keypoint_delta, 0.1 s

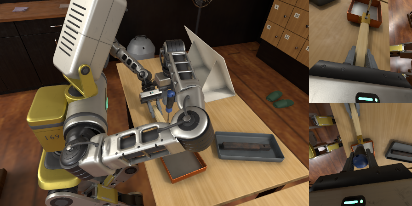R 62 508 584, 0 100 0, 93 0 37, 33. L 17 699 695, 30 57 -76, -93 0 -37, 29. Base. Camera 732, 0 67 74, 100 -1 0

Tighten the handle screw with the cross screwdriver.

R500502500509500504491500496 L500500500527500510473500489 B500500500
